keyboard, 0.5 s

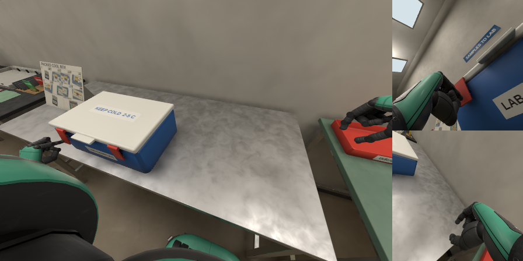R 404 253 241, -13 98 15, -26 -17 95, 14, tips 15 26 125, 15 68 126, 7 43 74, -10 40 66, -22 39 60. L -582 403 358, 9 28 96, -2 96 -28, 0, tips 21 -44 80, 17 -47 124, 6 -44 74, -10 -40 66, -22 -38 60. Base. Head 20 40. Camera 1344, -2 70 71, 100 3 0

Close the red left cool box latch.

L> d2 f3 w4 i1
